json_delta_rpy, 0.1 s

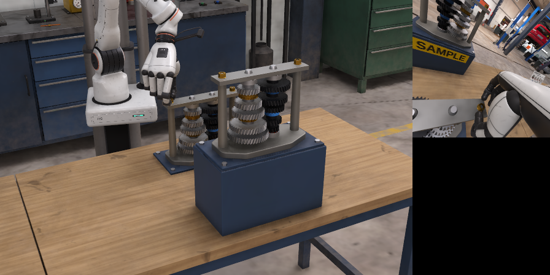R 646 207 1020, 1 1 -100, 95 -30 1, 18, tips 24 39 155, 24 95 156, 9 62 104, -14 58 91, -31 56 82. Base. Camera 2315 79 1676, -90 13 -43, 16 99 -2

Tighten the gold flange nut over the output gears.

{"arm": {"position": {"x": -0.6, "y": -0.1, "z": 0.9}, "ring": {"ring_x": 0.0, "ring_y": -1.2, "ring_z": 1.0}}}
